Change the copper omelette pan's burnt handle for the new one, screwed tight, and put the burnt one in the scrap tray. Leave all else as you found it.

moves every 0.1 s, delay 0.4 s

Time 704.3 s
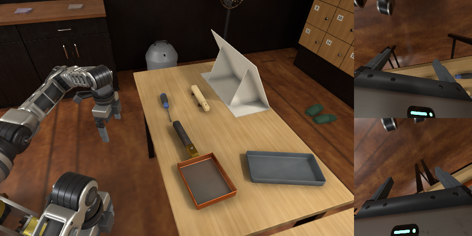C542 R454647307500600500516500599110e430618245 L442646402500600500516500599110e391620445

hold
R500497500 L500497500
R500491500e500491500 L500491500e500491500
R500482500e500483500 L500482500e500483500
R500476500e500477501 L500476500e500477500
R500477500e500478500 L500477500e500477500
R500478500e500478500 L500478500e500478500
R500479500e500479500 L500479500e500479500
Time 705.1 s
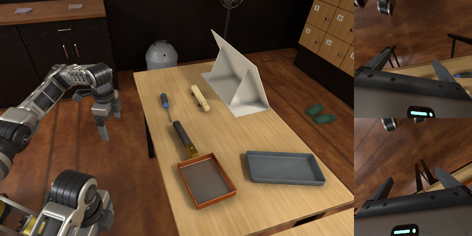C542 R454645307500600500516500599110e430617245 L442644402500600500516500599110e391618445

R500481500e500481500 L500481500e500481500
R500487500e500485499 L500487500e500486500
Re500492499 Le499494501
hold
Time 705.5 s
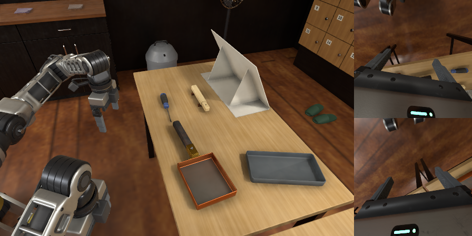C542 R454634307500600500516500599110e430607245 L442633402500600500516500599110e391608445

hold
hold
hold
B500500501
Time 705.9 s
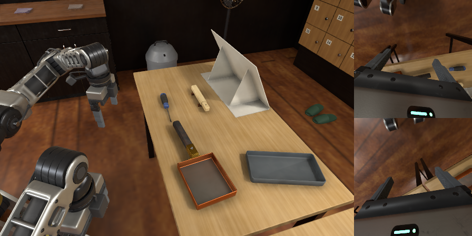C542 R454630307500600500516500599110e430601245 L442629402500600500516500599110e391602445

B501500507
B502500517
B503500528
L499500501 B504500537
R500500501 B505500546
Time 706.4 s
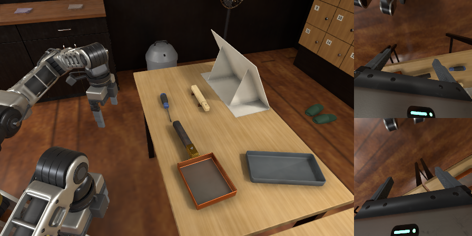C542 R454630307500600500515500599110e430601245 L442629402500600500516500599110e391603445

B506500554
B507501562
B507501568
B508501573
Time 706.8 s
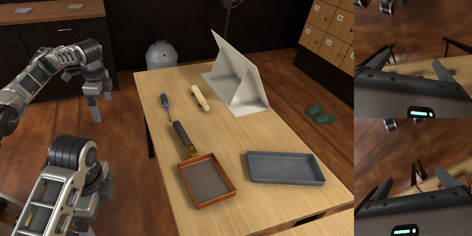C542 R456630315500600500508500600110e436601250 L436629408500600500508500600110e383603447

L499500500 B508500576
B509500579
B509501580
B509501580
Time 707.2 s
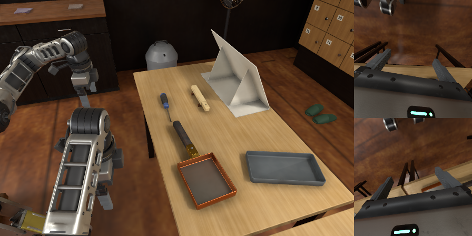C542 R458630336500600500487500599110e450601267 L419629424500600500487500599110e362603450

L500500501 B508501579
R499500500 B508500577
B508500573
R500500500 B507500568
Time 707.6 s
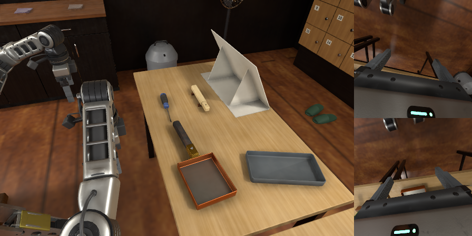C542 R455630360500600500464500593110e464601291 L396629436500600500464500593110e335603448

B507501561
B506501554
L501500500 B505500546
B504500537
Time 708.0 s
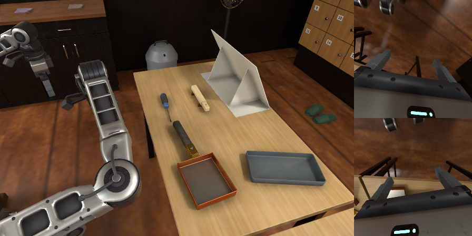C542 R447630380500600500446500584110e471601317 L375629442500600500446500584110e309603440

R501500499 B503500527
B502500518
R501500499 L501500500
B506500501
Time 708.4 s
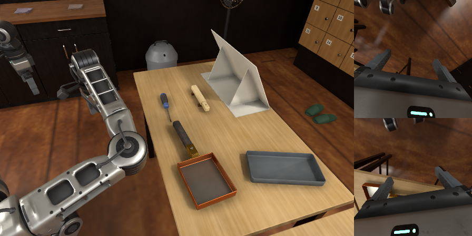C542 R438630395500600500432500573110e472601336 L355629444500600500432500573110e292603431

B517500499
B531500500
B543500501
B552500500
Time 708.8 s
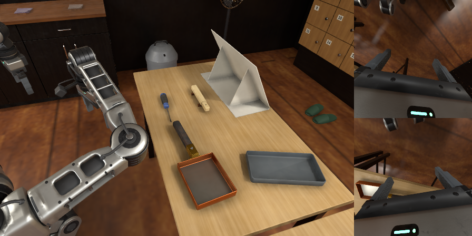C542 R435630399500600500428500570110e472601343 L351629443500600500429500570110e287603427

B558500500
B562500500
B564500500
B562500500
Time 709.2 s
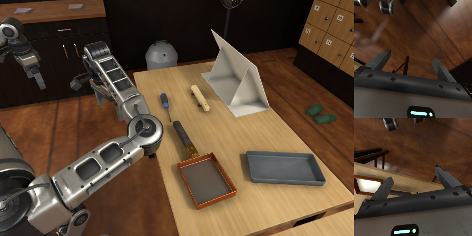C542 R443630407500600500428500570110e481601351 L359629452500600500429500570110e295603435

B556500500
B548500500
B538500500
B526500500
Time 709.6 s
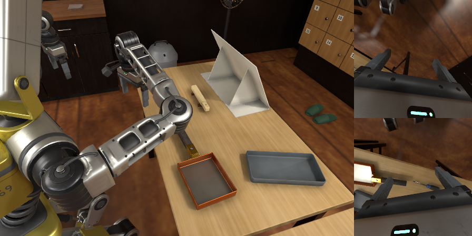C542 R465630428500600500428500570110e499601370 L380629473500600500429500570110e313603454

B513500500
B504500497
B502500487
B506500473
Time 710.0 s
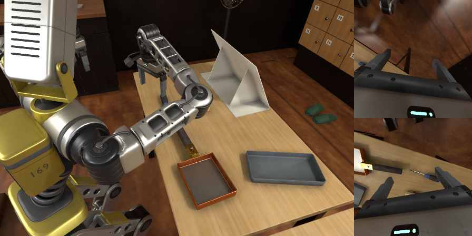C542 R478630443500600500428500570110e514601385 L394629488500600500429500570110e329602470

L502500500 B511500460
B514500449
R501500500 L501500500 B516499440
R501500499 L501500500 B517499432
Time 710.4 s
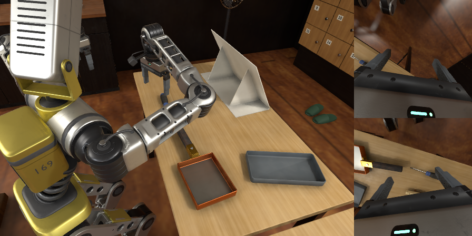C542 R481630442500600500430500572110e517601386 L398629489500600500430500572110e333603473

B519499427
B519499425
B519498425
B518498428
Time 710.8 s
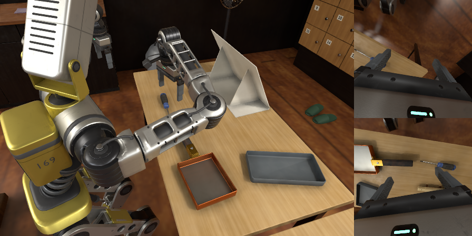C542 R497630434500600500443500582110e522601374 L423629494500600500443500582110e353602487

B517499433
B515500440
B513500449
B510499460
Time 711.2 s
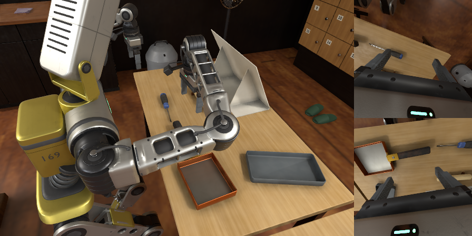C542 R516630418500600500463500593110e527601354 L457629493500600500463500593110e387602503

B507499473
R499500501 L499500500 B503500486
L498500501
hold
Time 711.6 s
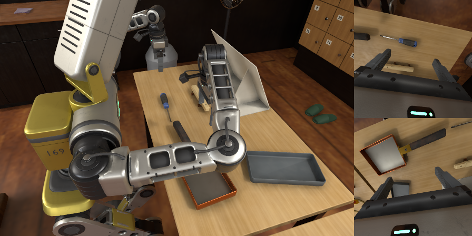C542 R527630405500600500477500597110e528601338 L480629489500600500478500597110e417602509

hold
hold
L500503500500504500500
L500507499500508500494
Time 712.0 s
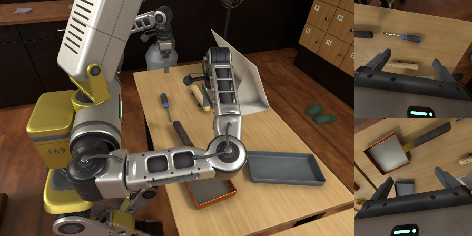C542 R530630401500600500483500598110e527601333 L487629486500600500483500599110e426602510

L500511498500512500500
L500514497500516500496
L500515497500517500500
L500515497500517500496
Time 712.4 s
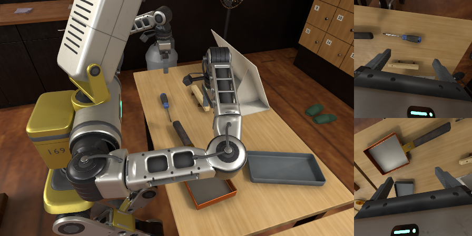C542 R530630400500600500483500598110e527601333 L487629486500600500487500599107e425603510

L500515498500517500500
L500515497500517500496
L500515497500516500500
L501514497500516500496
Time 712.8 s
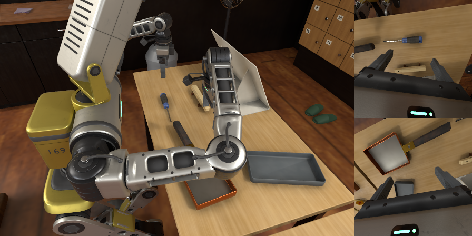C542 R530630400500600500483500598110e527601333 L487635485500600500510500600096e425607510

L501514498500517500500
L500515498500517500496
L500515497500517500500
L500514497500517500496
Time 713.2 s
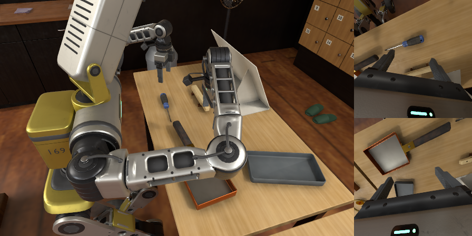C542 R530630400500600500483500598110e527601333 L487642484500600500534500594088e425611510

L499514497500517500500
L499515498500516500496
L500515498500516500500
L501514497500517500496
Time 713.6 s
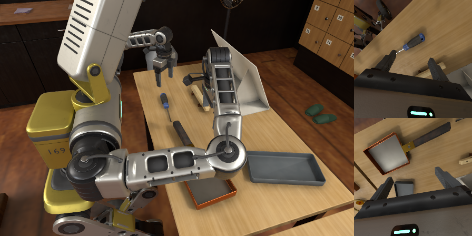C542 R530630400500600500483500598110e527601333 L488648483500600500557500582080e424614510

L500514497500517500500
L500514498500517500496e497503499
L500514498500517500500
L500514497500517500496
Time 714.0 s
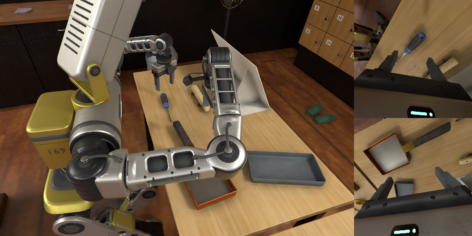C542 R530630400500600500483500598110e527601333 L487655482500600500576500565072e423618509

L500515497500516500500
L501514498500516499500
L500511498500513500500
L500507498500508500500
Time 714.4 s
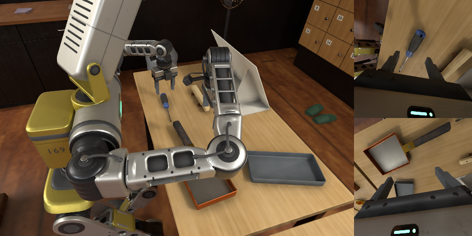C542 R530630400500600500483500598110e527601333 L487660481500600500589500546068e423619509

L500503499
L500501500500501500503
hold
L500500500500500500497
